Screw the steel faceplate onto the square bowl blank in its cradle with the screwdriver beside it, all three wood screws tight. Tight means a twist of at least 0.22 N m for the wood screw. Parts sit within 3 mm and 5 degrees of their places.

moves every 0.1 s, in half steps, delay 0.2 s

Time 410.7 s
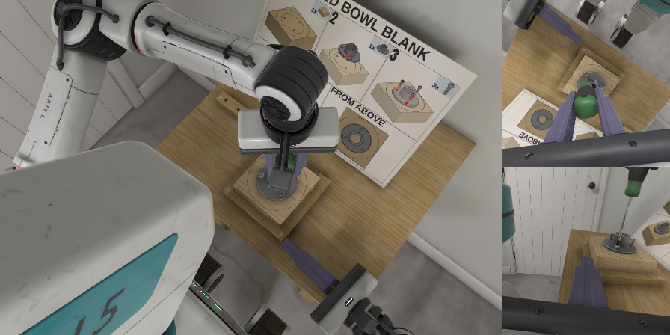C571 R505699282432517571572500569000e567661165 L504660306501600500402501520031e441610343

L500510500501608502500e504508502
L500510500501610502500e501502502
L498508501501610502500e501504502
L498508501501602502500e505514504
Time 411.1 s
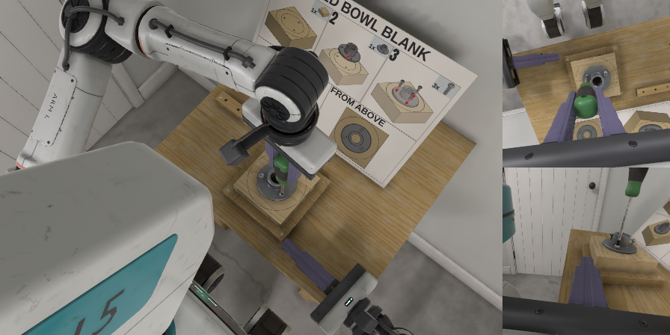C571 R505699282432517571572500569000e567661165 L505660306500600500445500584031e441610343

L498508501501566502500e505514504
L498508501501526502500e503506500
hold
hold
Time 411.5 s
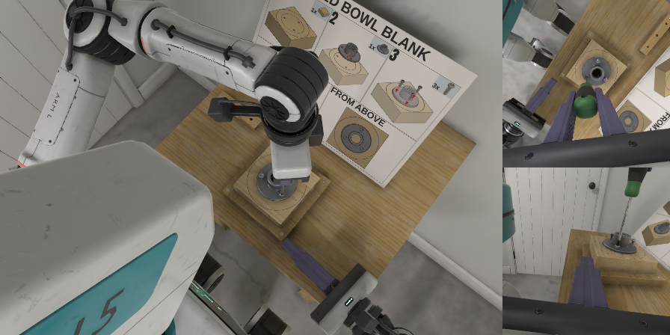C571 R505699282432517571572500569000e567661165 L504660306500600500499500600031e442612343

L498500501
L497494500
L497490500501494502500
L498488501501476502500
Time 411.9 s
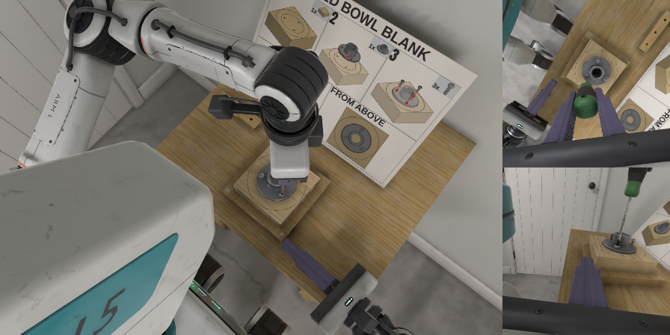C571 R505699282432517571572500569000e567661165 L504660306500600499499501600031e442612343

L498490501501442502500
L501498502500412500500e490476493
L501500502500400500500
L500498500500400500500e489474491
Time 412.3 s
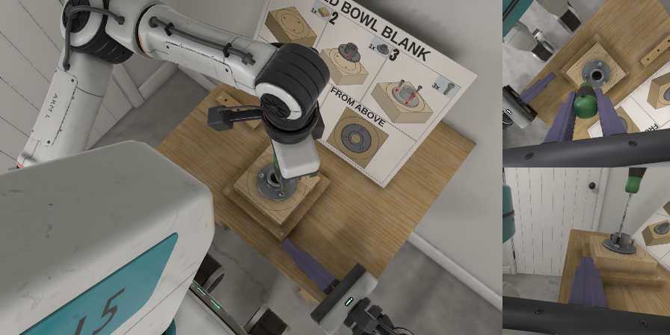C571 R505699282432517571572500569000e567661165 L504658306500600500459500591031e441608342

L500500500500400500500
L500500500500398500500e489474491
L500500500500398500500
L498500501500398500500e488472487
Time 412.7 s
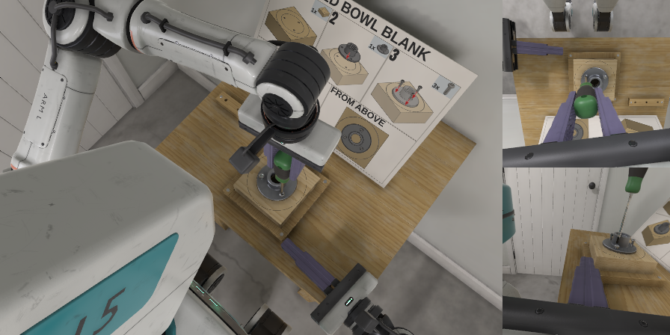C571 R505699282432517571572500569000e567661165 L504658306500600500407500536031e438603340

L498500501500398500500
L498498501500398500500
L500500500500398500500e490470483
L500500500500398500500
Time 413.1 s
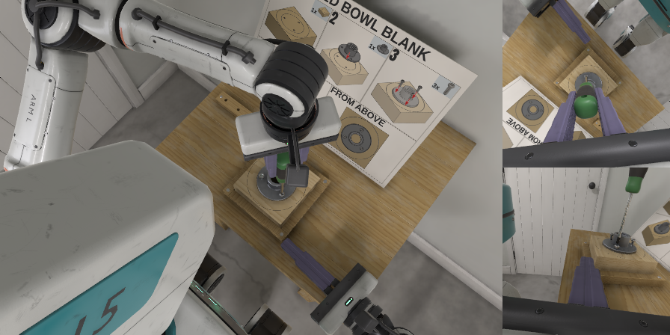C571 R505699282432517571572500569000e567661165 L504658306500600500408500460031e436598337

L499500498500400500500e492470479
L499502498500400500500
L500500500500398500500e493472476
L500498500500398500500
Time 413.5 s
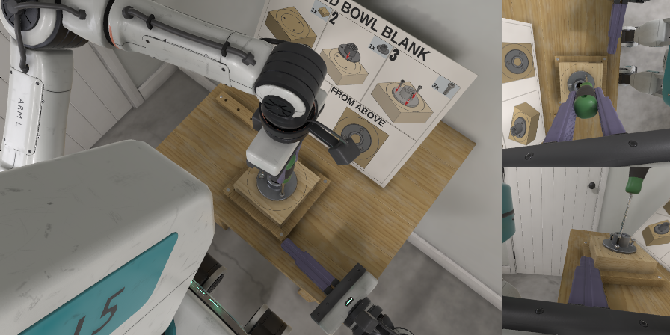C571 R505699282432517571572500569000e567661165 L504659306500600500463500407031e433591333

L502498499500398500500e493470470
L500500497500398500500
L499498498500400500500e494470467
L498498501500400500500e496482481
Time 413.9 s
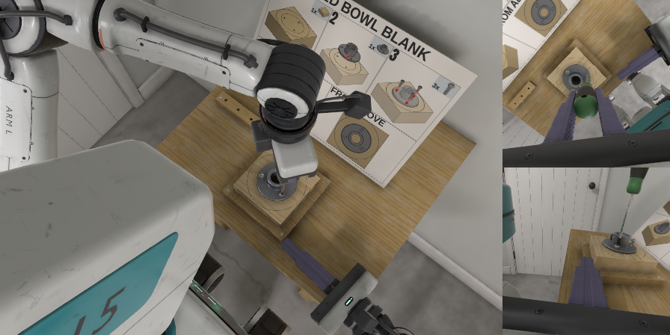C571 R505699282432517571572500569000e567661165 L504659306500600500540500408031e432584327

L500498500500398500500e499498496
L502500499500398500500e502502499
L502500499500398500500e502500499
L502502499500406500500e502504506
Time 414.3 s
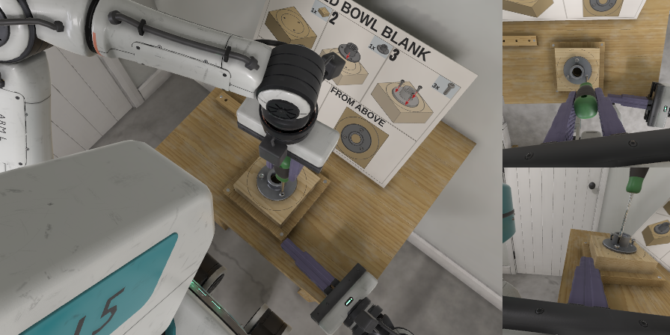C571 R505699282432517571572500569000e567661165 L504658306500600500593500463031e432582324

L500502500500442500500
L500500500500480500500
hold
hold
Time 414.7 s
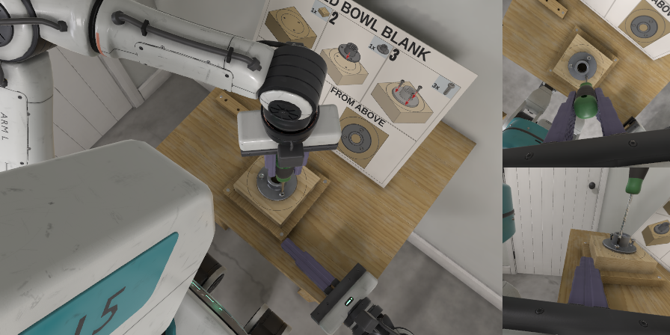C571 R505699282432517571572500569000e567661165 L504659306500600500600500508031e432582324

L500500500
L500502500
L499506498
L499508498
L500508500
L500508500500506500500
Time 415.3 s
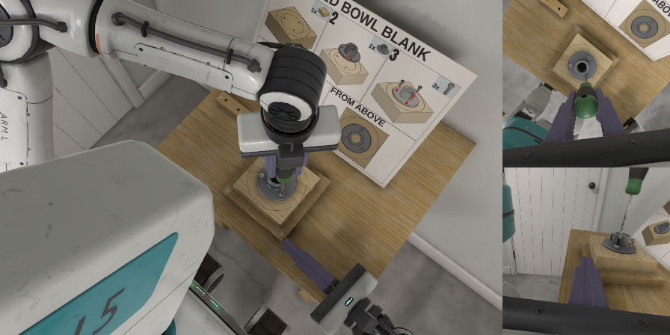C571 R505699282432517571572500569000e567661165 L504659306500600500600500507031e432583324

L500508500500542500500
L498508501500580500500
L500508503498598501500e506532533
L500508503498602501500e507530530
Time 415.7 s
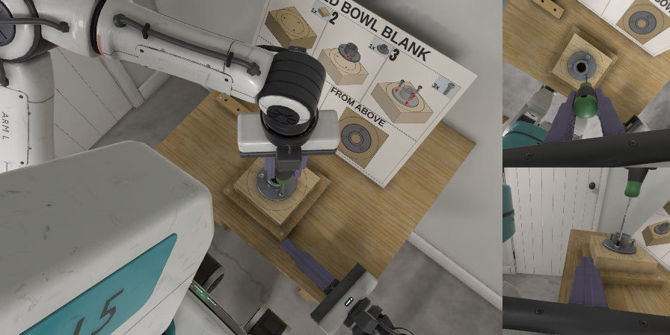C571 R505699282432517571572500569000e567661165 L504660306500600501599500487031e433586328

L498506501500602500500e505532528
L498506501500604500500
L500506500500604500500e509532526
L501506502498602501500
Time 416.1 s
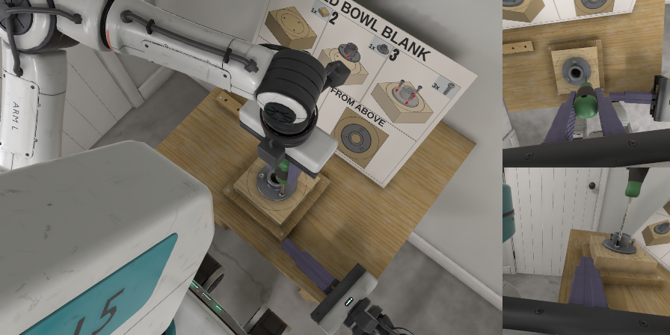C571 R505699282432517571572500569000e567662165 L504660306500600501564500424031e434592334

L501506502498604501500e510530520
L498506501500604500500
L499506498500602500500
L500506500498604501500e509528516
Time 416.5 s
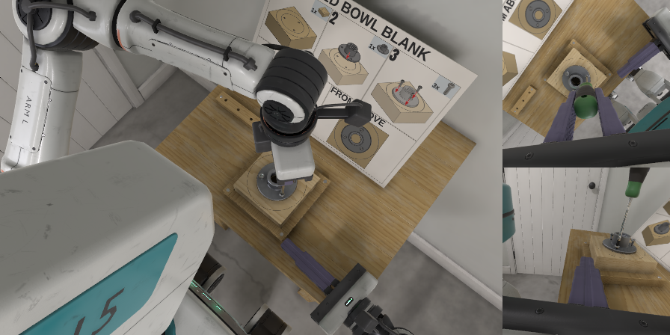C571 R505699282432517571572500569000e567661165 L504660306500600500495500400031e436598338

L500506500498604501500
L499506498498604501500
L499506498498604501500e509528513
L498506501498604501500
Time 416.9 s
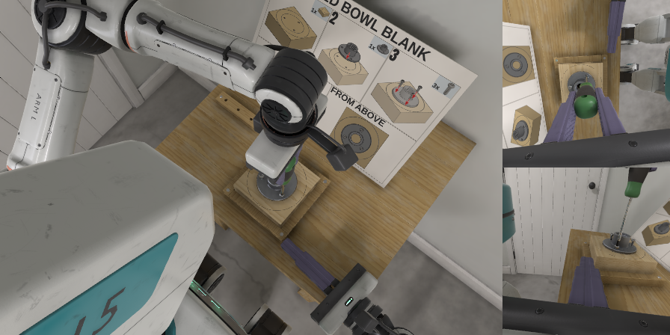C571 R505699282432517571572500569000e567661165 L504660306500600501428501430031e438604341

L498506501498602501500
L498506501498602501500e511526509
L500506500501604502500
L499506498501596502500
